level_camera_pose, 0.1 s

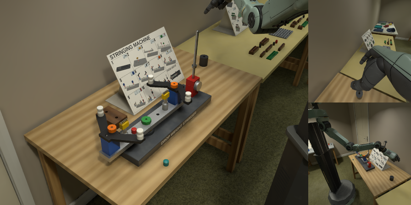R 300 554 1596, -49 82 30, 52 0 85, 48, tips 19 10 148, 19 102 150, 8 53 90, -14 49 80. Base. Camera 895, 0 59 81, 100 -1 0
R575639649451582530552500585048t500500500i500500500m500500500r500500500 B500500500

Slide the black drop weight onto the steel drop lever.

R575643649451582530552500585048m500499499
